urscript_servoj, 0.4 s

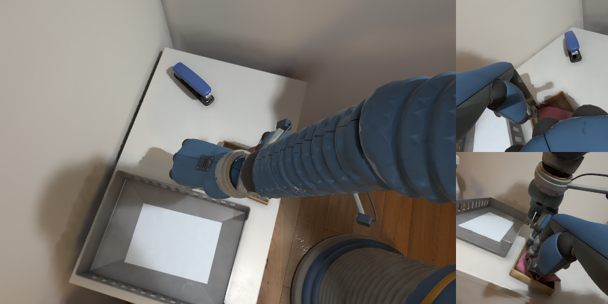R joints 109 -12 37 99 -5 36 -26, 590 267 40, 13 34 -93, 69 64 33, 0, tips 26 62 198, 36 84 201, 11 72 101, -19 69 90. L joints 125 -9 -8 111 47 16 -3, 665 361 32, -4 -4 -100, -77 -63 5, 0, tips 27 -62 198, 30 -88 200, 11 -72 102, -19 -69 90. Torso joints 304. Camera 470 417 817, 27 -15 -95, -49 -87 0
servoj([1.8938, -0.2073, 0.6456, 1.7298, -0.0935, 0.6351, -0.4532]) # right
rq_move(255) # right
set_thumb([0.026, 0.062, 0.198]) # right
set_index([0.036, 0.084, 0.201]) # right
set_middle([0.011, 0.072, 0.101]) # right
set_ring([-0.019, 0.069, 0.090]) # right
servoj([2.1852, -0.1531, -0.1408, 1.9374, 0.8136, 0.2753, -0.0592]) # left
rq_move(255) # left
set_thumb([0.027, -0.062, 0.198]) # left
set_index([0.030, -0.088, 0.200]) # left
set_middle([0.011, -0.072, 0.102]) # left
set_ring([-0.019, -0.069, 0.090]) # left
set_torso([0.304])

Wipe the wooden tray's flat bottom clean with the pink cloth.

servoj([1.8772, -0.1223, 0.6269, 1.7416, -0.1817, 0.6119, -0.4442]) # right
set_thumb([0.029, 0.084, 0.190]) # right
set_index([0.035, 0.059, 0.191]) # right
set_middle([0.011, 0.072, 0.102]) # right
servoj([2.1853, -0.1490, -0.1402, 1.9388, 0.8100, 0.2771, -0.0599]) # left
rq_move(254) # left
set_thumb([0.027, -0.071, 0.196]) # left
set_index([0.031, -0.080, 0.198]) # left
set_middle([0.011, -0.072, 0.101]) # left
set_ring([-0.019, -0.068, 0.091]) # left
